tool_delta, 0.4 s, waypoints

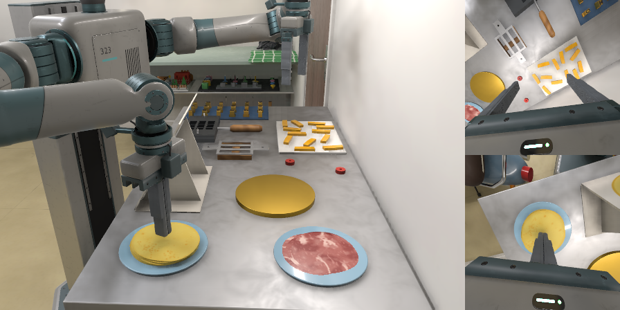R -143 431 629, 0 100 0, 46 0 89, 0. L 176 257 1139, 0 100 0, 46 0 89, 128. Camera 478, -1 41 91, 100 2 0

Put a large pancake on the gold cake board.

R500485501499500500536 L500500500500500500500
